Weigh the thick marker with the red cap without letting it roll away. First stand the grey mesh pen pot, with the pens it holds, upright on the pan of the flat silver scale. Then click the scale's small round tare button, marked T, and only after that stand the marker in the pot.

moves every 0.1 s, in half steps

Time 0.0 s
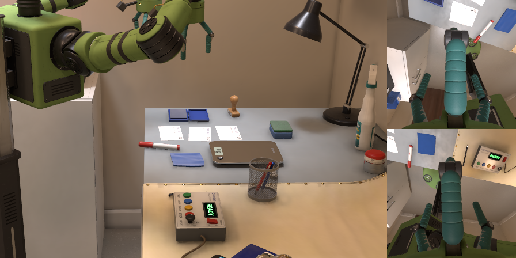C522 R500612671500600500575500433102e484588612 L468626774500600500575500434102e404594788

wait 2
R506504502500502500500
R512508501502506502500e500506496
R524516502504512504500e502510498
R534524504508516505500e502514496
R546534505508522505500e504518496
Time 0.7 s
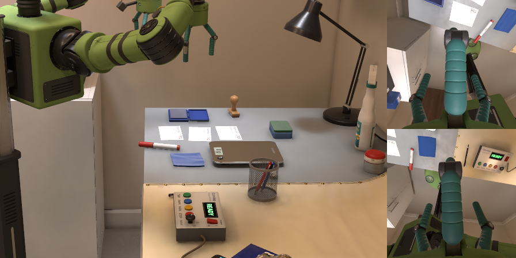C522 R503614671499600502571502430102e484589612 L468626774500600500575500434102e404594788

R556544504510526505500e504520496
R564554501510530505500e506526496
R574564497508532505500e506528496
R580574492508536505500e506530496
R583584486504536504500e506532496
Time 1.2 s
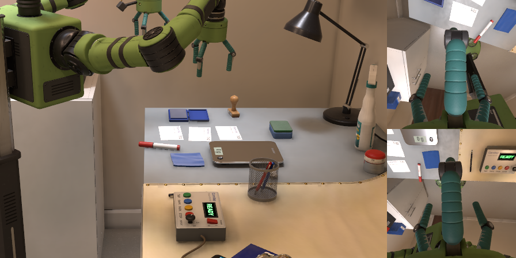C522 R516624672495599509556510418102e485594611 L468626774500600500575500434102e404594788

R585594480502538502500e506536496
R582600474500536502500e508534499
R580606468498536500500e508530501
R573608463494534498500e508530501
R567606457492530497500e508532501
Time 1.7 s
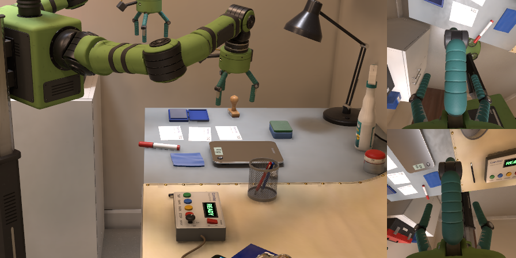C522 R532644667496599511533512406102e487601611 L468626774500600500575500434102e404594788

R559602456490526497500e508528503
R553596454488522497500e506524504
R543586455488520497500e506520504
R535574459488516495500e506518504
R527560464490512495500e504514502
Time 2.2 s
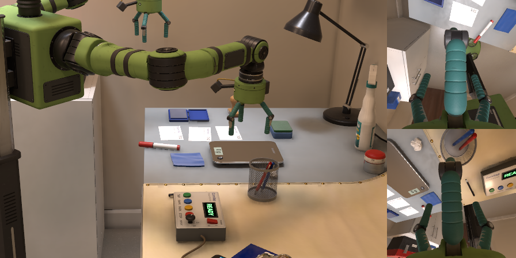C522 R542662658498600504518504402102e489606612 L468626774500600500575500434102e404594788

R520546472492508497500
R513532479494506498500
R507518489
hold
hold
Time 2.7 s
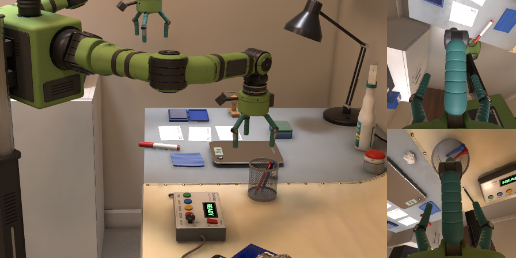C522 R545669654500600500514500401102e489607612 L468626774500600500575500434102e404594788

hold
R498516498500500500460
R496534498500500500460
R494558498500500500460
R496572500500500498460
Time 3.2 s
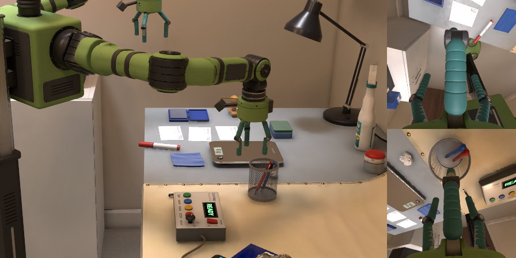C522 R544674654500600500514500401061e489607612 L468626774500600500575500434102e404594788

R498574502500500500467
R502568502500500500467
R502554500
R502540500
R500524500
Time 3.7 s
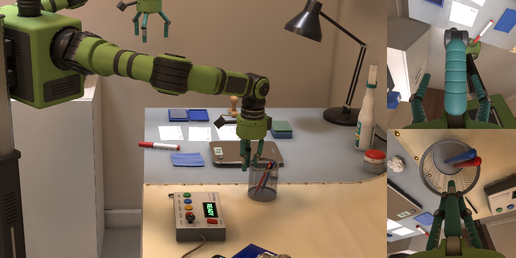C522 R544686654500600500514500401021e491609614 L468626774500600500575500434102e404594788

R500512500
hold
R500502500500500498493
hold
hold
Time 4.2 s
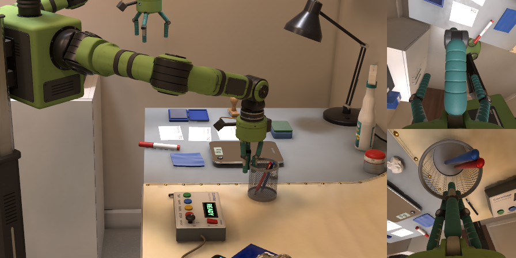C522 R544687654501600500514500401014e491610614 L468626774500600500575500434102e404594788

hold
hold
R500500500500500500496
hold
hold
hold
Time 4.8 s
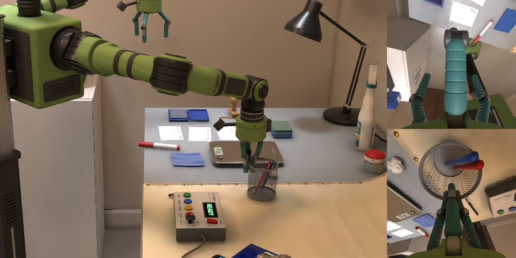C522 R544687654501600500514500401009e491610614 L468626774500600500575500434102e404594788

R500500500500500500491
hold
hold
hold
R500490500
R498470500
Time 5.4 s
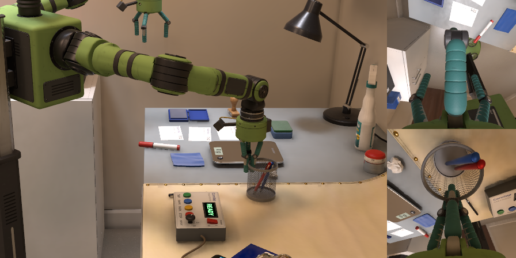C522 R544687654500600500514500401006e491610614 L468626774500600500575500434102e404594788

R498452500
R496440500
R498446500
R498464500
hold
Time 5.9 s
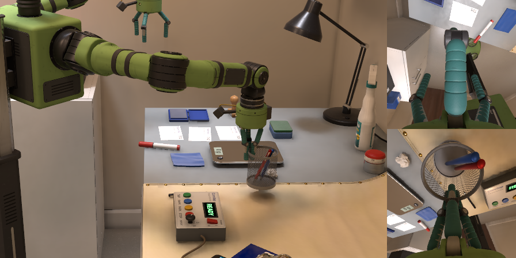C522 R544677654501600500514500401006e489608613 L468626774500600500575500434102e404594788

hold
hold
hold
R500488522
R499476546
R498468582
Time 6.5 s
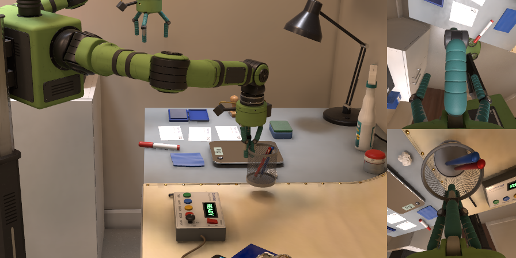C522 R544676657501600500514500401006e490608613 L468626774500600500575500434102e404594788

R496468607500500500500
R495476627
R498484633
R498492637
R496496637e547534593
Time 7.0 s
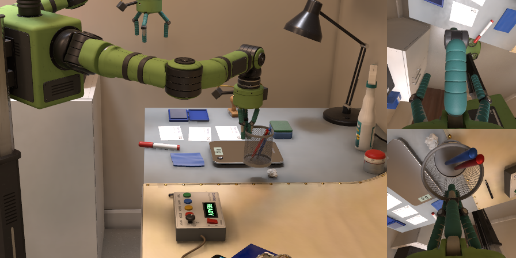C522 R543672680500600500514500401006e499616626 L468626774500600500575500434102e404594788

R494496637
R492496637
R492498639
R494506637
R497522625
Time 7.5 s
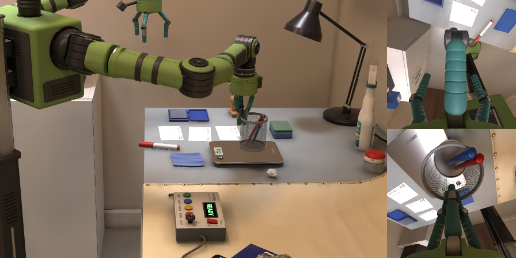C522 R542672707500600500514500401006e507621647 L468626774500600500575500434102e404594788

R498538604
R499550572
R499552542
R501544518
R501534508
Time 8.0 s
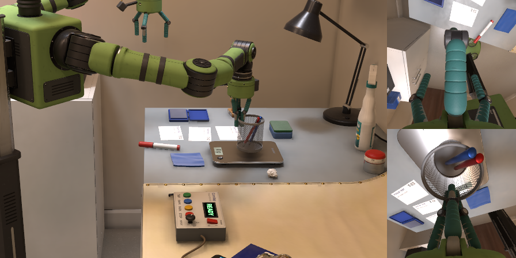C522 R542680721500600500514500401006e508626660 L468626774500600500575500434102e404594788

R500520504
R500510502
hold
hold
hold
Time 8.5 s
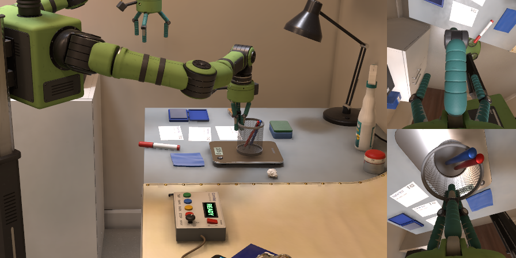C522 R542683722501600500514500401006e507627661 L468626774500600500575500434102e404594788

hold
R500502500500500500527
hold
hold
hold
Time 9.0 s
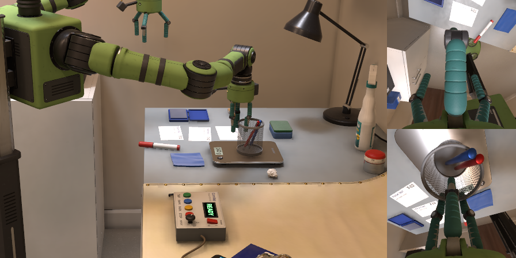C522 R542683722501600500514500401033e507627661 L468626774500600500575500434102e404594788

R500492500
R500480502
R500460502
R500438500
R489430485502498498489
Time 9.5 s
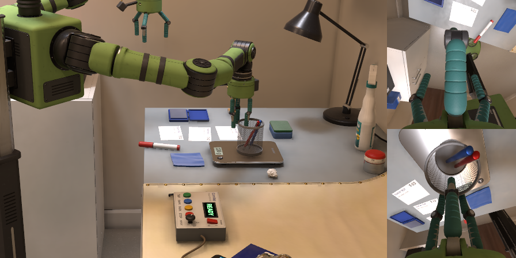C522 R542678722501600500514500401033e508625661 L468626774500600500575500434102e404594788

R467434464506494496500
R447460440508490493480
R432494421509484489500
R432534419511482489488
R441572430511482489500
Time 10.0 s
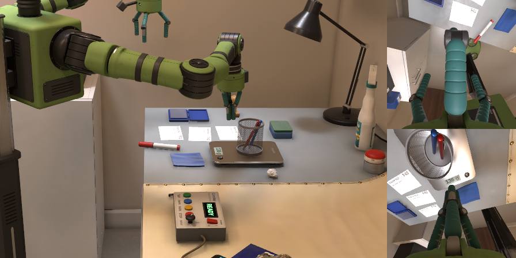C522 R533672711506600505521504402002e506621643 L468626774500600500575500434102e404594788

R456594449511484491500
R472604470509486491500
R485594483508488493500
R491576491506492496500
R496550494
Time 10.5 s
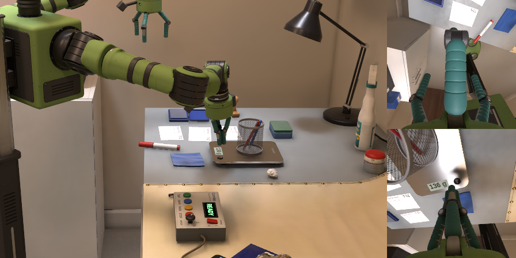C522 R527689704511599512531508405002e501623632 L468626774500600500575500434102e404594788

R498528496502498498500
hold
hold
hold
hold
R502514500
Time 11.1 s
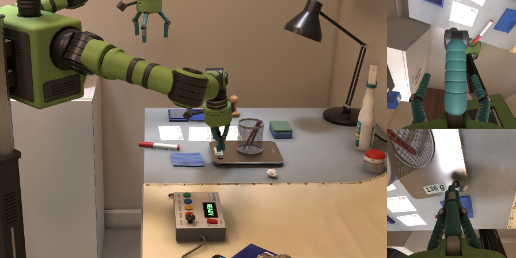C522 R527693704512598513531509405002e501623631 L468626774500600500575500434102e404594788

R504526500
R504532500
R504528502
R500522500
hold
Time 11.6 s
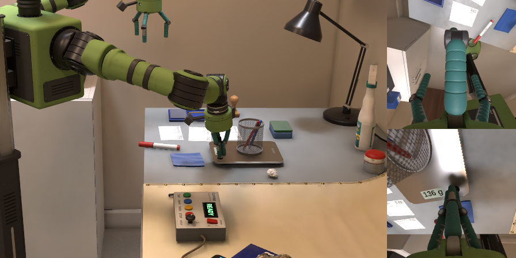C522 R528698704512598513531509405002e501625632 L468626774500600500575500434102e404594788

R498490500
R498468500
R500466500
hold
R500490498
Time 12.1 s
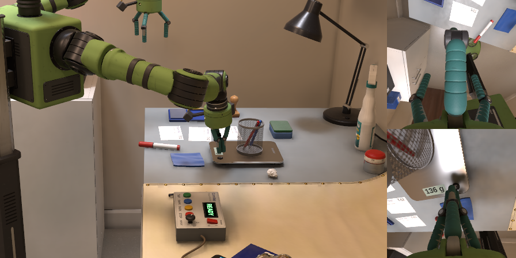C522 R527694704512598513531509405002e501624631 L468626774500600500575500434102e404594788

hold
hold
hold
R500510500
R500522502
R500528502
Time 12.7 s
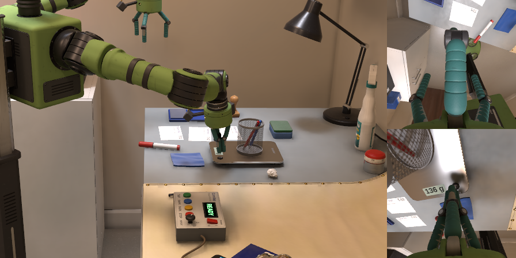C522 R527695704512598513531509405002e501624631 L468626774500600500575500434102e404594788

R500526502
R500522500
R498516500
R500492500
R500468500
